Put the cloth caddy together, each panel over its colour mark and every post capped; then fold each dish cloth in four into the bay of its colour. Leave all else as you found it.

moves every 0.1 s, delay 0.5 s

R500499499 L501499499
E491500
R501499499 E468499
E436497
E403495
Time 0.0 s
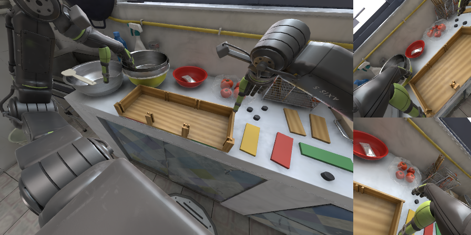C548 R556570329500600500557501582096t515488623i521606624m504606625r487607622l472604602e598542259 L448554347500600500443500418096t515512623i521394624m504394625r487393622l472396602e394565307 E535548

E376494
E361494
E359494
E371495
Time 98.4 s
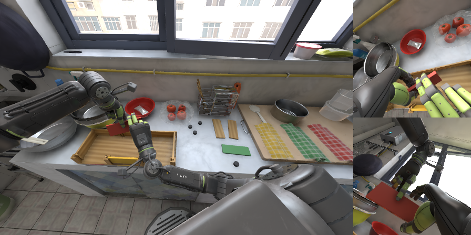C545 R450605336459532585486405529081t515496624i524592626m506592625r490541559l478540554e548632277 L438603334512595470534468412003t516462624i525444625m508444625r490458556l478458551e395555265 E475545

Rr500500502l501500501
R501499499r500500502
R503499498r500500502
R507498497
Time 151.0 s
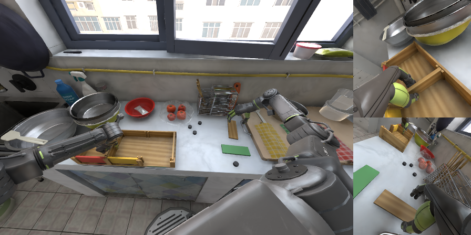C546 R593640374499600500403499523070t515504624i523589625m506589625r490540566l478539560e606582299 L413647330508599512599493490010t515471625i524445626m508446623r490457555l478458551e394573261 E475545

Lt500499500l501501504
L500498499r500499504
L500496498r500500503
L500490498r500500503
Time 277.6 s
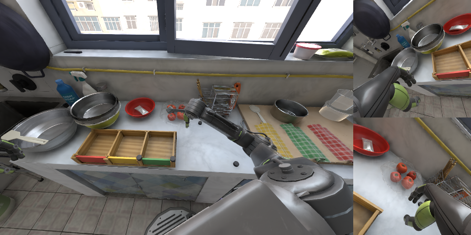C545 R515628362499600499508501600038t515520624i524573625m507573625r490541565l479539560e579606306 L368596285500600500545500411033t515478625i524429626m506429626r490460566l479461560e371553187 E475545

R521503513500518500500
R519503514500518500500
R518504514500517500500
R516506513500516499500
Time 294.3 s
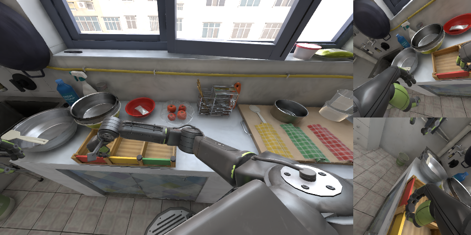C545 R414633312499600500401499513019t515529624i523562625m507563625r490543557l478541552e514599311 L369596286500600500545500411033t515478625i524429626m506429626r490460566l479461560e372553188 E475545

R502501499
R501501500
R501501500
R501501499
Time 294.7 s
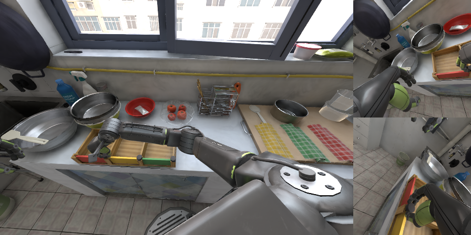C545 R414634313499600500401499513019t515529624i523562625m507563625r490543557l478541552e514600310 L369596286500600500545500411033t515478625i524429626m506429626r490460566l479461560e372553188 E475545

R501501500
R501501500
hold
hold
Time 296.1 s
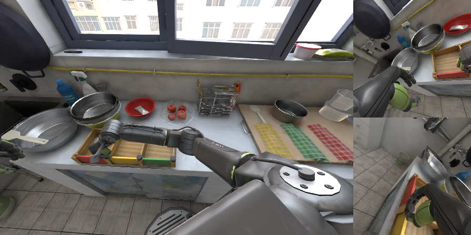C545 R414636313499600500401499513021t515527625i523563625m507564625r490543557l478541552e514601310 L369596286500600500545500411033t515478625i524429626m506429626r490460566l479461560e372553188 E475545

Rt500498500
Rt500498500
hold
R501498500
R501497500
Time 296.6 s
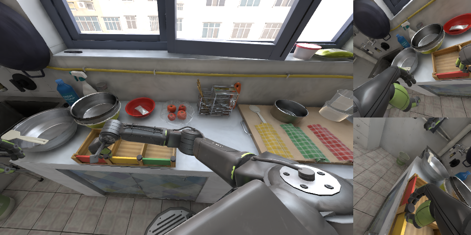C545 R414636312499600500401499513028t515525624i524567625m507568626r490543557l478541552e514601310 L369596286500600500545500411033t515478625i524429626m506429626r490460566l479461560e372553188 E475545

Rt500501500i500501500m500501500r500500501l500500501
Rr500500503
Ri500501500r500498506l501498505
Rt500501500i500501500r500499504l500499504
Rt500505500i500495500m500494500r500498506l501498506
Ri500495500
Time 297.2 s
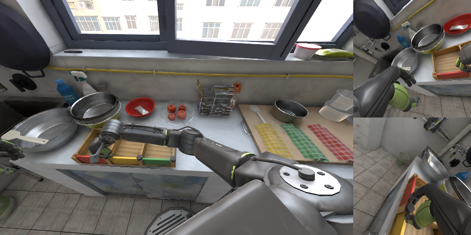C545 R414636313499600500401499513029t515524624i524567625m507568626r490543557l478541552e514600310 L369596286500600500545500411033t515478625i524429626m506429626r490460566l479461560e372553188 E475545

Rt500505500i500495500m500494500
Rt500499500i500495500m500499500
Rt500507498i500496499m499496498
Rt502521493i499491496m499490495r500500498l500501498
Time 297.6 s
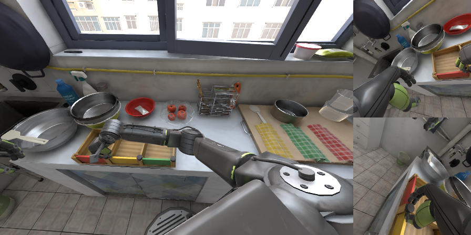C545 R414636313499600500401499513026t515526624i524567625m507567626r490541563l478540557e514600310 L369596286500600500545500411033t515478625i524429626m506429626r490460566l479461560e372553188 E475545

Rt504534487i497486495m499485493r500500497l501500497
Rt504534485i497485494m499484492r500500497l501500497
Rt503533486m499483492r500500497l501500497
Ri498484494r500500497
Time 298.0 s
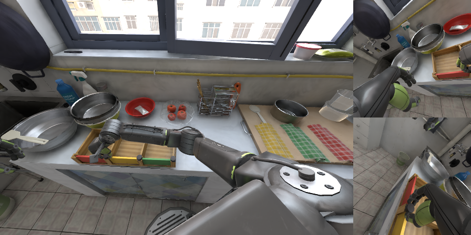C545 R414636313499600500401499513021t515527625i524562626m507563626r490540566l479539559e514600310 L369596286500600500545500411033t515478625i524429626m506429626r490460566l479461560e372553188 E475545

Rt502525491i498488496m500487495r500500497l500500498
Rt501522492i498489496m500488495r500500497l500500498
Rl500501498
Rr500501497l500501498
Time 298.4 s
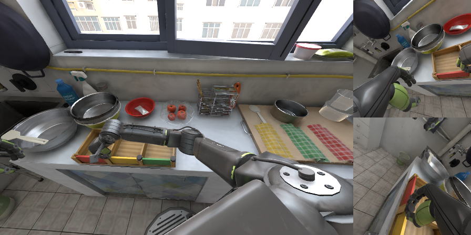C545 R414636312499600500401499513016t516531624i523561625m505562625r490540562l479539556e514600310 L369596286500600500545500411033t515478625i524429626m506429626r490460566l479461560e372553188 E475545

Rt501523492
Rl500501499
Rr499501499l500501499
R501500500
hold
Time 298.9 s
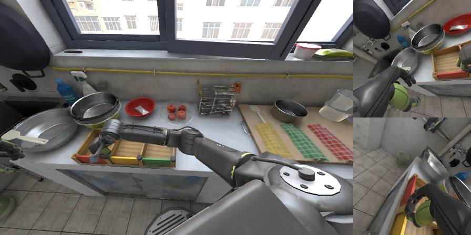C545 R414636313499600500401499513017t516530624i523561625m506562625r490540559l479540553e514600310 L369596286500600500545500411033t515478625i524429626m506429626r490460566l479461560e372553188 E475545

R501501500r500502499l500501500
R501501500
R501501500t501525491
R501502500t501529488i498487495m500487494
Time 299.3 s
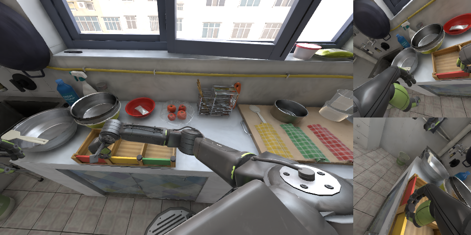C545 R414636313499600500401499513017t515530624i523561625m506562625r490541557l478541551e514601310 L369596286500600500545500411033t515478625i524429626m506429626r490460566l479461560e372553188 E475545

R502503500t502532486i498486494m500485493
R502504500t502533485i498485494
R501505500
hold
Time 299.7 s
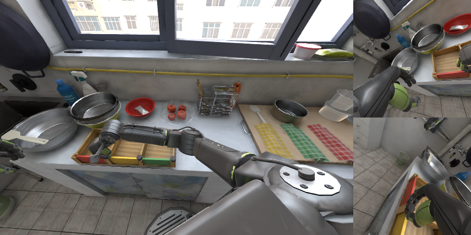C545 R414636313499600500401499513017t515530624i523561625m506562625r490543556l478542551e514601310 L369596286500600500545500411033t515478625i524429626m506429626r490460566l479461560e372553188 E475545

R502506500
hold
hold
R501505500t500526490i497489496m500488495
R501503500t499518495i498493498m500492498l500500499
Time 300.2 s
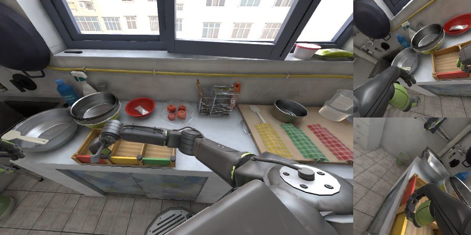C545 R414636313499600500401499513016t516530624i524560624m506562624r490543556l478542551e514601310 L368595286500600500545500411033t515478625i524429626m506429626r490460566l479461560e371553188 E475545

R502502500t498514496i498495499m500494499
R502501500t498510497i499496499m499495498
Rt499508498i499497499m500496499
Rt499507499i500498500m500497499l501500501
Rt499506499i500499499r500500501
R502501500t499505499m500498499r500499502l501499502
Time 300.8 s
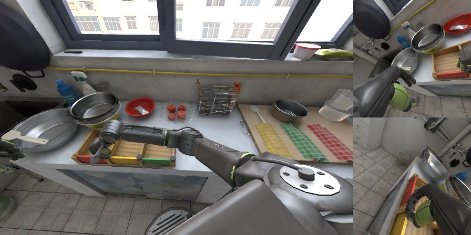C545 R414636313499600500401499513017t515530624i524561625m507562625r490543556l478542551e513601310 L368596286500600500545500411033t515478625i524429626m506429626r490460566l479461560e371553188 E475545

R502500500t499504499i500499499r500499502l501499502
R502499500r500499502l501499502
R502497500t499503499r500499502l500499502
R502496500t500503499i499499500r500499502l500499502
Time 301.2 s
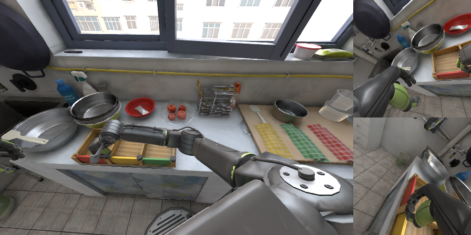C545 R414636313499600500401499513019t514529624i524562625m507563626r490543556l478542551e514601310 L369596286500600500545500411033t515478625i524429626m506429626r490460566l479461560e372553188 E475545

R501496500r500499502
R501496500l501500502
R501496499i500499500r500500501
R502496499t500503500r500500501
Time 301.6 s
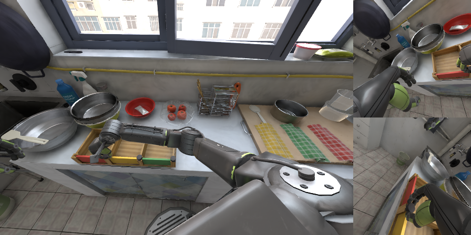C545 R414636313499600500401499513020t514528624i524562625m507563625r490542559l479540553e514601310 L369596286500600500545500411033t515478625i524429626m506429626r490460566l479461560e372553188 E475545

hold
hold
hold
R501497499t501506499r500500501
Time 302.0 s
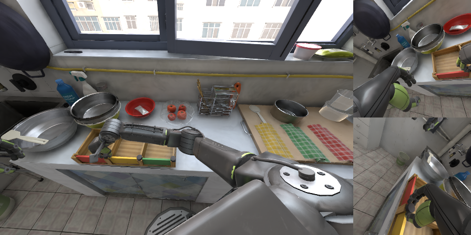C545 R414635313499600500401499513020t514528624i523562625m507563625r490541561l479540556e514600310 L369596286500600500545500411033t515478625i524429626m506429626r490460566l479461560e372553188 E475545

R501496499t501510497i499497499m499495498r500500499l500500499
R501495499t501512497i499495499m499494498r500500497l500500498
R501495500
R501495500i499494498m500493497r500501497l500501498
R501496500l500501498
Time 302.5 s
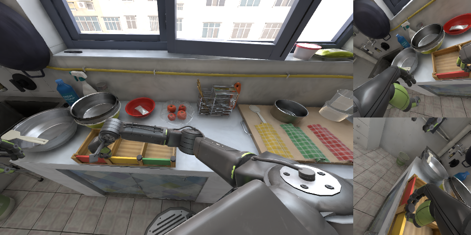C545 R414634313499600500401499513020t514528625i524562625m507563625r490541562l479540556e514600310 L369596286500600500545500411033t515478625i524429626m506429626r490460566l479461560e372553188 E475545

Rm500493498r500501498l500501498
R501499499t500510497i500497499m500495498r499501498l500501498
R501501499t500508498m500496499
R501503499
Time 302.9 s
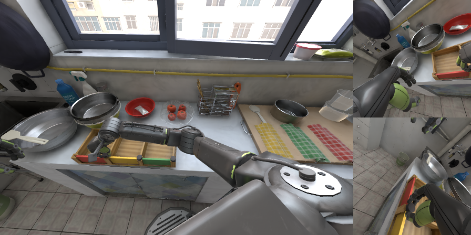C545 R414633313499600500401499513018t515530624i523562625m506563625r490541559l479540554e514599311 L369596286500600500545500411033t515478625i524429626m506429626r490460566l479461560e372553188 E475545

R502504499
R502503499m500495498
R501502500
R501501500
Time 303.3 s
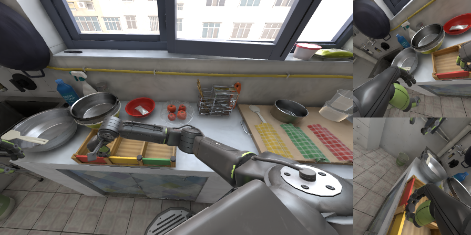C545 R414632313499600500401499513018t515529624i524562625m506563625r490542557l478542551e514599311 L369596286500600500545500411033t515478625i524429626m506429626r490460566l479461560e372553188 E475545

R501501499
R501501499
R501501500
R501501500
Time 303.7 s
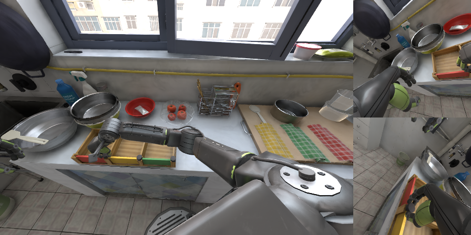C545 R414634312499600500401499513019t515529624i524562625m506563626r490543556l478542551e514600310 L369596286500600500545500411033t515478625i524429626m506429626r490460566l479461560e372553188 E475545

R501501500
R501501500
hold
hold
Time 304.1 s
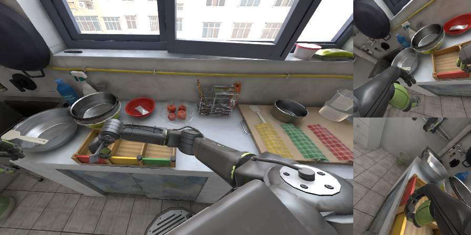C545 R414635312499600500401499513019t515529624i524562625m506563625r490543556l478542551e514601310 L369596286500600500545500411033t515478625i524429626m506429626r490460566l479461560e372553188 E475545

Rt501507499i499498500m500496499
Rt500502500i500499500m500499500
Rt500499500i500501500m500501500
Rt499497500i500503500m500503500
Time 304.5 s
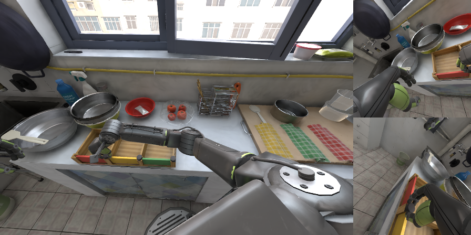C545 R414636313499600500401499513019t515529624i524562625m506563625r490543556l478542551e514601310 L369596286500600500545500411033t515478625i524429626m506429626r490460566l479461560e372553188 E475545

Rt500496500i500505500m500505500
hold
Rt500497500
hold
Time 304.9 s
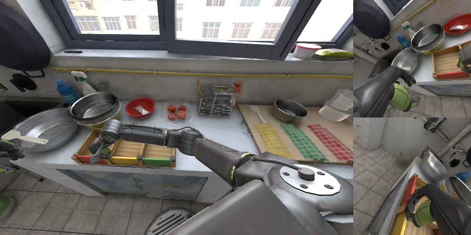C545 R414636313499600500401499513020t515528625i524562625m506563626r489543556l478542551e514601310 L369596286500600500545500411033t515478625i524429626m506429626r490460566l479461560e372553188 E475545

hold
R502498499t500498500
R502497499
R501494499t500500499m500501500r500499502l500499501
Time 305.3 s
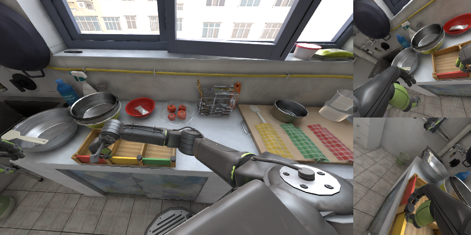C545 R414636313499600500401499513029t515524624i524567625m506568626r489543556l478542551e514601310 L369596286500600500545500411033t515478625i524429626m506429626r490460566l479461560e372553188 E475545

R501492499t500501500i500501500l501498503
R501492499r500498506l501497504
R501493499i500501500r500499504l501499505
R501493499t500501500i500501500
R501494499r500500502l500500502
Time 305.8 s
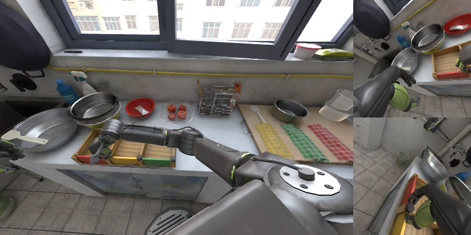C545 R414635313499600500401499513030t515523624i524567625m507569626r490542557l478541552e514600310 L369596286500600500545500411033t515478625i524429626m506429626r490460566l479461560e372553188 E475545

R502496500l500500502
Rr500500502
Rr500500502l501500502
Rr500500502
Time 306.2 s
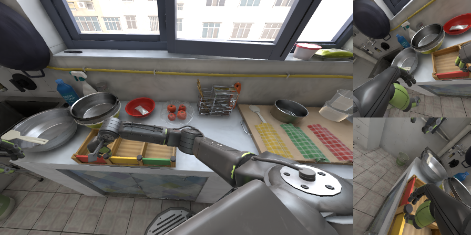C545 R414633312499600500401499513030t515524624i524568625m507569626r490541562l479539557e514600310 L369596286500600500545500411033t515478625i524429626m506429626r490460566l479461560e372553188 E475545

Rt500506500i500495500m500494500r500500502
Rt500510500
Rt500504500i500495500m500494500
Rt500504500i500495500m500495500
Rt500502499i499498500m500498499
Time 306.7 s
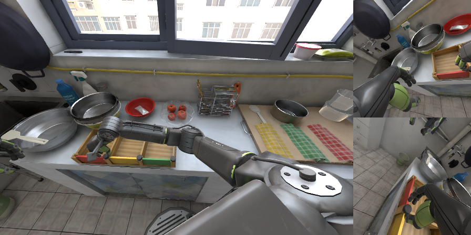C545 R414632312499600500401499513030t515524624i524569625m507569626r490540565l479539559e514599311 L369596286500600500545500411033t515478625i524429626m506429626r490460566l479461560e372553188 E475545

Rt501514496i499494498m499493497r500500498l500500498
Rt500503499i499498499m500497499r501500500l500500499
Rt501510497i499494498m500493498r500500498l500500498
Rt499494502i501501501m500502501r500500501l500500501
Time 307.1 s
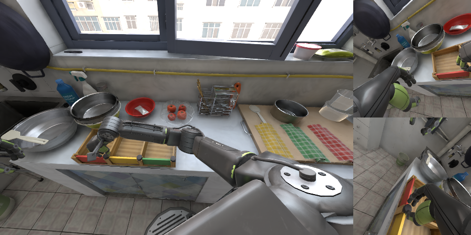C545 R414632312499600500401499513015t515532624i524562625m507561626r490540566l479539560e514599311 L369596286500600500545500411033t515478625i524429626m506429626r490460566l479461560e372553188 E475545

Rt500502500i500499500m500499500r499500500l501500500
Rt499496503i501500502m500498502r500500502l500500501
Rt500500501i500498501m500497501r500500501l500500501
Rt500501501i500497501m500497501
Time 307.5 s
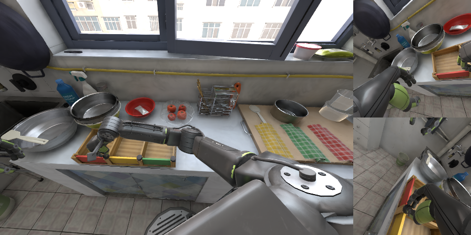C545 R414632312499600500401499513003t516539622i523558624m506556624r490540565l479539558e514599311 L369596286500600500545500411033t515478625i524429626m506429626r490460566l479461560e372553188 E475545

Rt500504500i500494500m500496500
Ri500494500
Rt500503500i500497499m500499499
Rt501511496i498493497m499494497r500500499l501500499
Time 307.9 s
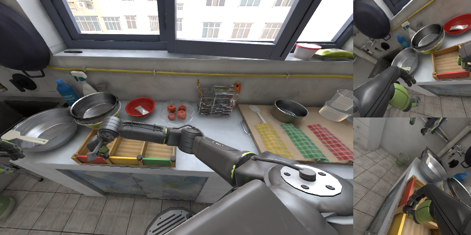C545 R414632312499600500401499513003t515538624i524557626m506554625r490540566l478539559e514599311 L369596286500600500545500411033t515478625i524429626m506429626r490460566l479461560e372553188 E475545

Rt503523490i497488495m499488494r500500497l501500497
R501500499t505533482i496483492m498483491
Rm498485491r500500497l501500497
Ri496484492r500500497l501500497
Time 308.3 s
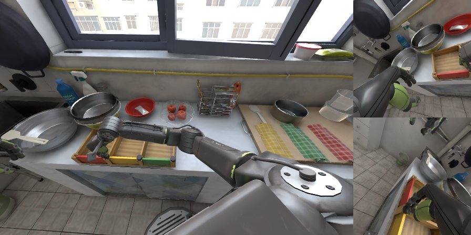C545 R414632312499600500401499513000t515541624i524551626m506551625r490540566l478539560e514599311 L369596286500600500545500411033t515478625i524429626m506429626r490460566l479461560e372553188 E475545

R501501500r500500497
R501502500i497483491r500500497l500500498
Rr500501497l500500498
R502503499i496484492
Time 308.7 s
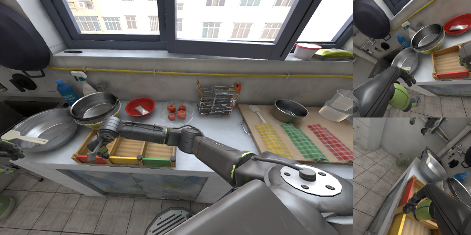C545 R414632312499600500401499513000t515544623i521551625m507548624r490540563l479539557e514599311 L369596286500600500545500411033t515478625i524429626m506429626r490460566l479461560e372553188 E475545

R502504499i494486493r500501498l500501498
Rr500501498
Rt504528484
Rr499501499l500501499
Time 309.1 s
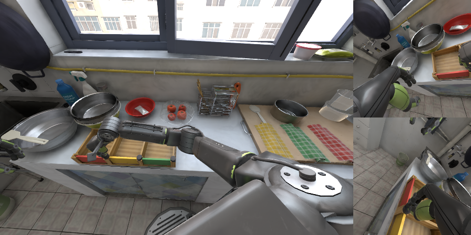C545 R414632313499600500401499513000t516546623i525549624m506548624r490540559l479539554e513599311 L369596286500600500545500411033t515478625i524429626m506429626r490460566l479461560e372553188 E475545

Ri493488494r499501499
Rl500501499
Rr500501499l500501500
hold
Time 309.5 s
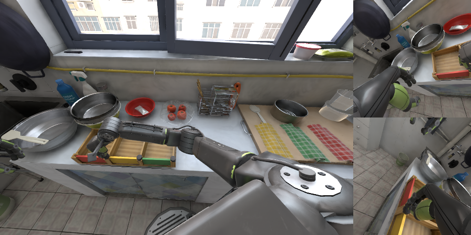C545 R414633313498600500401498513000t516547622i526547624m506548624r490541557l479540552e513600311 L369596286500600500545500411033t515478625i524429626m506429626r490460566l479461560e372553188 E475545

R502504500
R502505500
R502506500
R503507500
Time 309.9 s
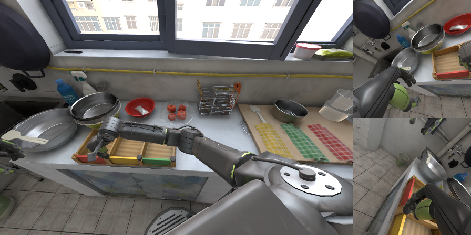C545 R414633313498600500401498513000t516548622i526547624m506548624r490542556l478541551e513600311 L369596286500600500545500411033t515478625i524429626m506429626r490460566l479461560e372553188 E475545

R503507500
R503508500
R503509500
R503510500
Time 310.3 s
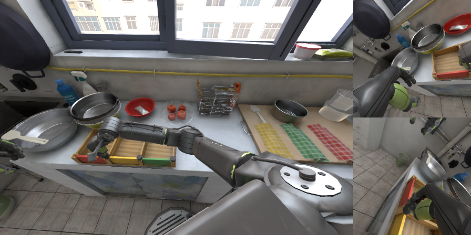C545 R414633313498600500401498513000t516548622i526546624m506548624r490543556l478542551e513600311 L369596286500600500545500411033t515478625i524429626m506429626r490460566l479461560e372553188 E475545

R503511500
R504512500
hold
R504513500
R503514500
R503515500
hold
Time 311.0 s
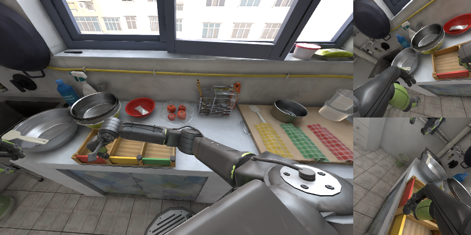C545 R413633313497600500401497513000t516548622i525546624m506547624r490543556l478542551e513600311 L368596286500600500545500411033t515478625i524429626m506429626r490460566l479461560e371553188 E475545

hold
R504513501
R504511501
R504508501
R504505500
R504503500
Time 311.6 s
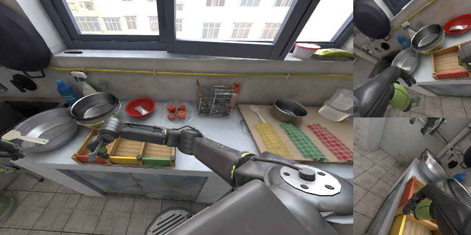C545 R413633313497600500401497513000t516548622i525545623m506547624r490543556l478542551e513600311 L368595286500600500545500411033t515478625i524429626m506429626r490460566l479461560e371553188 E475545

R503500500t504525485i494490495
R503499500t502516491i495494497m499493495r500499502l500499501
R503497499t500501499i497502500m500502499r500499503l501499503
R502497500t499477503i499519501m501516501r500498508l501497506
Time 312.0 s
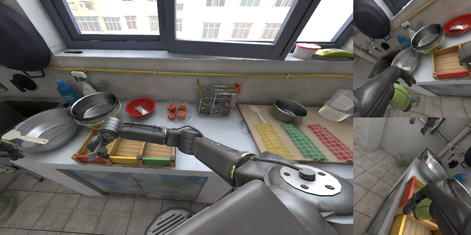C545 R413633313498600500401498513000t516548622i525546624m506548624r490543556l478542551e513600311 L368596286500600500546500411033t515478625i524429626m506429626r490460566l479461560e372553188 E475545

R501497500t500476503i500516501m501520502r500499505l501498507
R501497500t500478503i501514501
Ri500508500m500508501r500500502
Rr500500502l500500501
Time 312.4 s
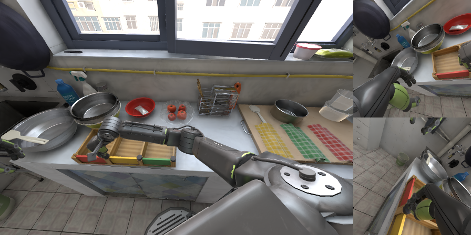C545 R414632313499600500401499513000t515548621i524549625m505549623r490542558l478541552e514600311 L369596286500600500545500411033t515478625i524429626m506429626r490460566l479461560e372553188 E475545

Rr500500502
Rr500500502
hold
hold
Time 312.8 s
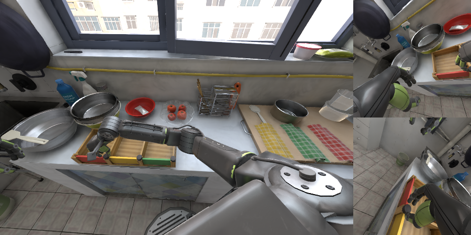C545 R414632313499600500401499513027t515525624i525567626m506568625r490541563l479539559e514599311 L369595286500600500545500411033t515478625i524429626m506429626r490460566l479461560e372553188 E475545

R501501499
R501502499
R501503499
R501504499
R501505499e500499500
R501504499
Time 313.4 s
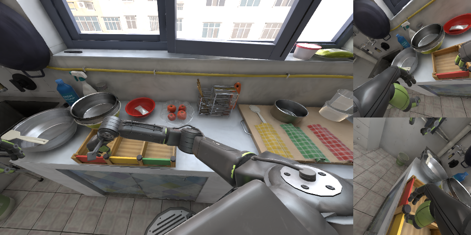C545 R414632313499600500401499513030t515524624i524569625m506569625r490541566l478539559e514599311 L369596286500600500545500411033t515478625i524429626m506429626r490460566l479461560e372553188 E475545

R502503500
R502503500
hold
hold
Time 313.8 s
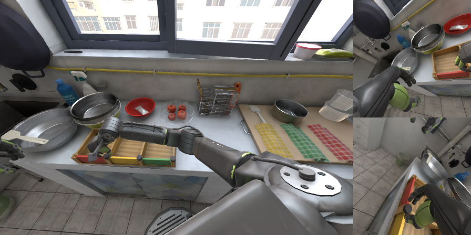C545 R414634313499600500401499513030t515524624i524569625m506569625r490541566l478539559e514600310 L369596286500600500545500411033t515478625i524429626m506429626r490460566l479461560e372553188 E475545

hold
Rt500505500i500495500m500495500
hold
Rt500505500i500495500m500495500
